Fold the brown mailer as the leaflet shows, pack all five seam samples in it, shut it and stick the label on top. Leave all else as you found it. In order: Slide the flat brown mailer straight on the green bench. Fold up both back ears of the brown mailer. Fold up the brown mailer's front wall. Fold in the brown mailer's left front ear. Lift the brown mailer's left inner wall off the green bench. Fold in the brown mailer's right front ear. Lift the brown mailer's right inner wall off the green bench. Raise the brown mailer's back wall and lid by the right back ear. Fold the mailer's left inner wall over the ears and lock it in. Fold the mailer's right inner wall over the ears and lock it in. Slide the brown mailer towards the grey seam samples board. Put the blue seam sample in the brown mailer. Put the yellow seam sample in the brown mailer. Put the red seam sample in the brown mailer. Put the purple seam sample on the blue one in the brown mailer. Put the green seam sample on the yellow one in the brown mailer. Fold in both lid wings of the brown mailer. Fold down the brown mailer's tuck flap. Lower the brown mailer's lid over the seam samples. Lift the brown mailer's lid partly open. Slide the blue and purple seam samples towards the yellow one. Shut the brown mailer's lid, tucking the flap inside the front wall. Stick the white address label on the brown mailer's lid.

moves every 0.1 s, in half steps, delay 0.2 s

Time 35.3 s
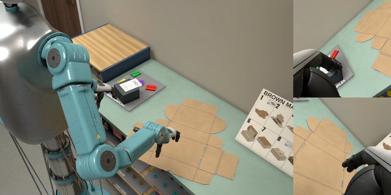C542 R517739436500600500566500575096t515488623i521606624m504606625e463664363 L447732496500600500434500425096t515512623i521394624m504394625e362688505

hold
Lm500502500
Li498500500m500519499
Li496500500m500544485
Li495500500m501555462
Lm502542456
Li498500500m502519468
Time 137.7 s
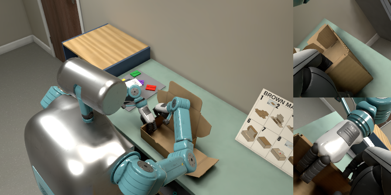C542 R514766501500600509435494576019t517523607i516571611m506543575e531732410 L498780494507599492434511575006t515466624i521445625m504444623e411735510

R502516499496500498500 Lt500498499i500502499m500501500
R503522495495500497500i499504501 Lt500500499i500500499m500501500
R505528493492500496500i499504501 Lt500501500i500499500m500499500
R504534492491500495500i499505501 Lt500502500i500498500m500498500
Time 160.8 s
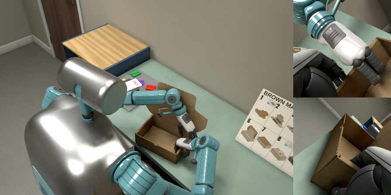C542 R537780455493599507431490572004t515539622i521556624m504560624e541743369 L544764471503600504429500571032t515478625i521431625m504430625e457724496

L484480512i500495501
hold
Li500496501
hold
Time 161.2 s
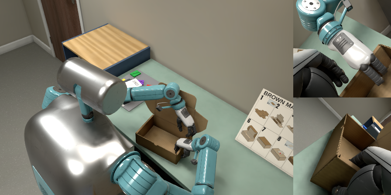C542 R537780455493599507431490572004t515539622i522556624m505560624e541743368 L541758473503600504429500571032t515478625i521432625m504430625e455722498

hold
L496504498500488500500e489502509
L493508495500478500500
L492512493500474500500
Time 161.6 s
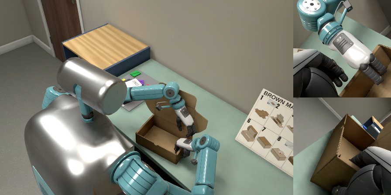C542 R537780455493599507431490572004t515539622i522556624m505560624e541743368 L541758473503600504429500570033t515478625i521429625m504430625e455722499

L493514495500478500500
L498516497500486500500
L499518498
L498518501
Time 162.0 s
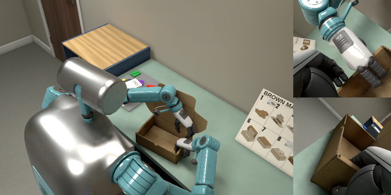C542 R537780455493599507431490572004t515539622i522556624m505560624e541743368 L540760472503600504418500557033t515478625i521429625m504430625e452726500

L498516504
L495516504
Rt505528486m500488495 L497520502m500499501
L497518502
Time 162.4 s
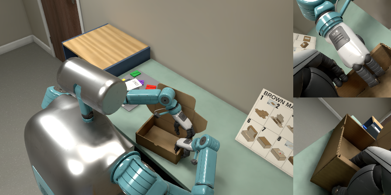C542 R537780455493599507431490572004t515539622i522556624m505560624e541743368 L539763472503600504417500556032t515478625i521431625m504430625e450727499

L498512501i500497501
Lm499496502
hold
L500510500m499496502
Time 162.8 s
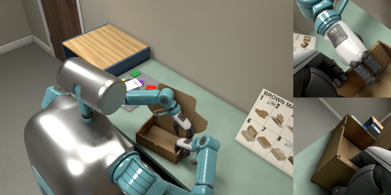C542 R537780455493599507431490572004t515539623i522556624m504560624e541743368 L539764472504600504417501556031t515478625i521431625m505432625e450728499

L500496500i501497500m499495501
L502480499501502502500m500495501
L509476495i500499500
L511486491i500501500m501501500
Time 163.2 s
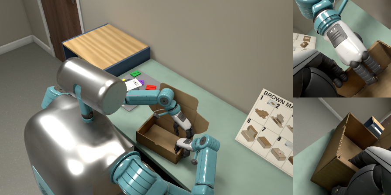C542 R537780455493599507431490572004t516539623i522556624m504559624e541743368 L539763472503600504417500556035t515478625i521428626m503428626e450727500

L508502494m500503499
L506512498
L502514499i500501500
L500514500
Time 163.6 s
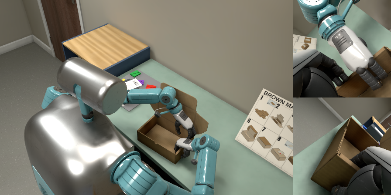C542 R537780455493599507431490572004t516539623i522556624m504559624e541743368 L541762471503600505418500557034t515478625i521428626m504428626e452726499

L497520502
L497524502
L495524504
hold
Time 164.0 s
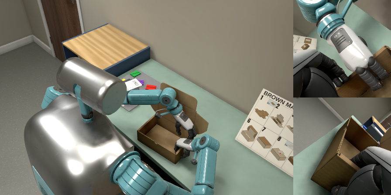C542 R537780455493599507431490572004t516539623i522556624m504559624e541743368 L541762470505600504418502557033t515478625i521431625m504429625e452727498

Li500497501
hold
Rt504526487i498485493 L495524504i500496501
Rt503519492i498489496m501492496 L495526504
Rt502513495i498493497m501494497 L494528505i500496502
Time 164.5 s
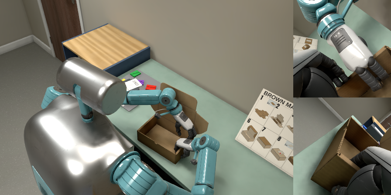C542 R537780455493599507431490572004t516539623i522556624m504559624e541743369 L541762470505600503418503557033t515478625i521431625m504429625e452727498

Rt501509497i499496499m500495498 L494530505i500495502
Rt501506498i499497499m500496498 L494534505
Rt501505499i500498500 L494536505i500494502
Rt501504499i500498499m500496498 L492538506
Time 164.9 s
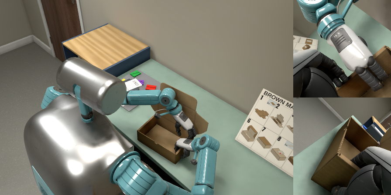C542 R537780454493600507431490572006t516538623i521558625m504560624e541743369 L541763470506600503418503557032t515478625i521431625m504429625e451727498

Rt501503499i500498499m500497499 Li500493502
Rt501502499i500499499
Li501493502
Rt501502500i500499500 Li501492502
hold
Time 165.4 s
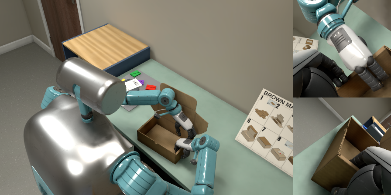C542 R537780454493599507431490572007t515536623i521558625m504560625e541743369 L541763470507600502418504557033t515478625i521430625m504429625e451728499

Rm500498499
Li501492502
R506500501
Rm500497499 Li501491502
hold
Rt500502499
Li501492501
Rt500501500i500499500m500498500
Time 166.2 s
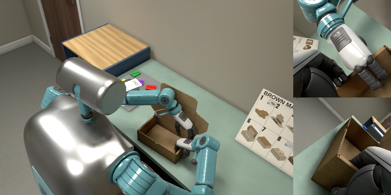C542 R537779454493599507431490572007t516537624i521558625m504560625e541743368 L541763471507600502418504557033t515478625i521429626m504429625e451728499

Rt500500501i500501500m500501500
Rt500499500
Rt500498500i500502500m500502500
R502502503t500497500i500503500m500502500 Li501494502
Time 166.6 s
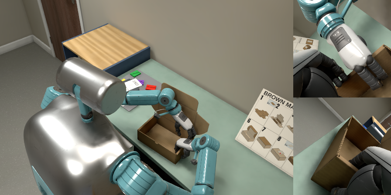C542 R537779454493599507431490572009t515536624i521559625m504561625e541743368 L541763471507600502418504557034t515478625i521428625m504429625e451728499

Rt500497500i500503500m500503500 Li500495502
Rt500491500i500509500m500508500
Rt500489500i500510500m500509500
Rt500490500i500509500
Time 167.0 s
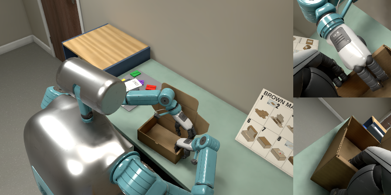C542 R537779455493599507431490572015t515533624i521562625m504564625e541743369 L541763471507600502418504557034t515478625i521429625m504429625e451728499

hold
hold
Rm500501500
Li501494502
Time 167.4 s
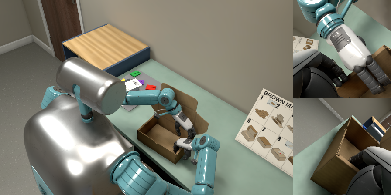C542 R537779455493599507431490572035t515522624i521572625m504572625e541743369 L541763471507600502418504557033t515478625i521429625m504429625e451728499

hold
hold
hold
Li501493501
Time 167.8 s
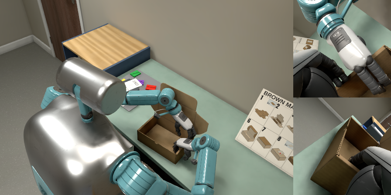C542 R537779455493599507431490572035t515522624i521572625m504572625e541743369 L541763471507600502418504557033t515478625i521430625m504429625e451728499

hold
hold
Li501493501
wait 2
L497518502t500501500i500491502m500498500
L498498501
L489472506i500492502
R502498499 L475450514502502503500
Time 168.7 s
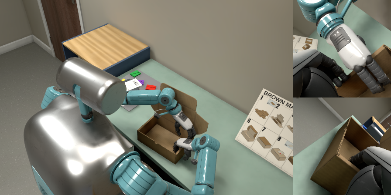C542 R537780455493599507431490572035t515522624i521572625m504572625e541743369 L541762471504600503418502557037t515478625i521425626m504428625e451727499

R499486498 L447462529i500504499
R498470501 L422490543501504502500i500507499
R500444503 L413506551i500506499
R501420502 L411506549498504501500i500503499
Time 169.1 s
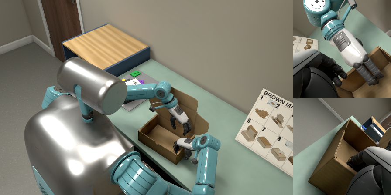C542 R538776455493599507431490572035t515522624i521572625m504572625e542742369 L530755477503600505419500558038t515479625i521424626m504427625e443726506

R506418498499496498500 L411506549500504500500
R513430497498492494500 L411508549501504502500
R530458499495486487500 L410508550500504503500
R541484501494480482500 L411506549498504501500
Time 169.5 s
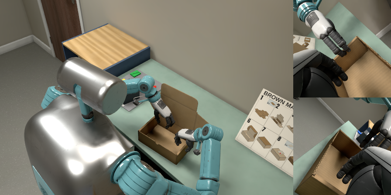C542 R539760454495600507429492570035t515522624i521572625m504572625e547736371 L511757487504600505420500560036t515479625i521428625m504427625e424728513

R528498501496484488500 L411506549498504501500e406482520
R510500500 L418506544498504501500
L448504528
hold
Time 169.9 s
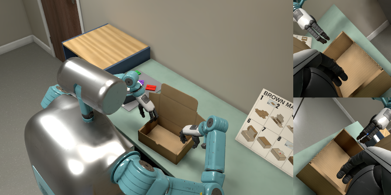C542 R545757454503600504422500563035t515522624i521572625m504573625e550732375 L492758498504600504422500562036t515479625i521427625m504427625e404724517

hold
L502502499501500502500
hold
L500500500
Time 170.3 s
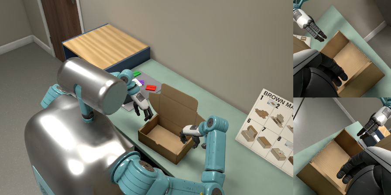C542 R545758454503600504422500563035t515522624i521572625m504573625e550732375 L490758499503600504422500563036t515479625i521427625m504427625e402724518

hold
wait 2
R497502500
hold
hold
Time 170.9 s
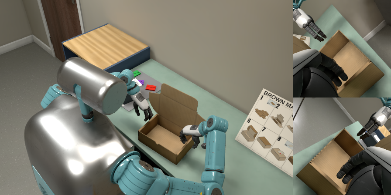C542 R545758454503600504422500563035t515522624i521572625m504573625e550732375 L490758499503600504422499563036t515479625i521427625m504427625e402724518

hold
R505514496500502500500 L504514499500502500500
R507526492 L508528497
R505530493 L506530498
R503526498 L500526503
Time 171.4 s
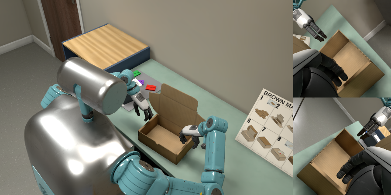C542 R545760454503600504423500563035t515522624i521572625m504573625e549733374 L491760499503600504423500563036t515479625i521427625m504427625e403725517

R502526499 L497526502
R503532498 L495534504
R505534496i501501501 L497536505
Ri501502502 L495534507i500499502
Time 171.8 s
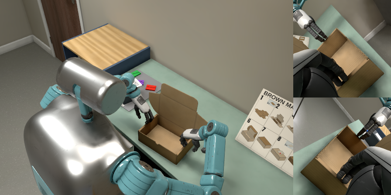C542 R545763453503600506423498563035t515522624i521571624m504572625e549734373 L491763498505600504423502563035t515479625i521429624m504428625e402726516

Li500498502
Rm500501501 Lm501499501
R505528496t500502501i500502502m500498501 L495530507t500497500i500498502m501502501
R505508496t500504500i500499501m500496500 L495510507t500494500i500501501m500505500
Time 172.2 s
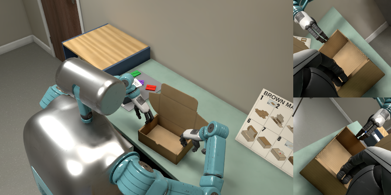C542 R545763454501600507423497563034t515522624i521571624m504572625e549734373 L491763498506600502423503563035t515479625i521429624m504428625e402727516

R504486502t500504500i500498501m500495500 L499488508i500502501
R503482523493500498500t500504500i500495500m500495500 L520484510501500507500i500504500m500505500
R499484544494500499500t500501500i500499500m500499500 L542484508497500505500t500499500i500502500m500501500
R499496551494500502500t500506499i500496499m500498499 L550496509497500505500t500495499i500502500m500501500
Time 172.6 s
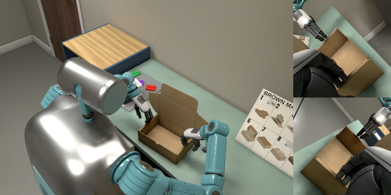C542 R546761455502600503423499564027t515526624i521569625m504567625e550733376 L493761499503600503423501563026t515473625i521431625m504433625e405726517

R501506547495500504500t500501500i500498500m500499500 L546508510498500504500t500499500i500502500
R499524528t500503499i500497499m500498499 L528524506
R500540510t500507498i500495499m500497499 L510538503500500500500t500502500
R500548500t500498500i500501500m500501500 L502546499
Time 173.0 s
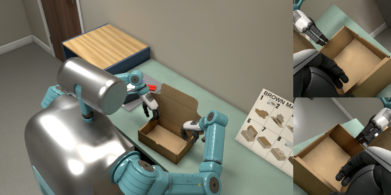C542 R546762464500600500423500563022t515529624i521566625m504566625e548730386 L502763501500600500423500564023t515471624i521433625m504433625e415726516

R500546500t500497501i500502501 L499546498500500500500
R500528500m500502501 L500530500
hold
R500500500
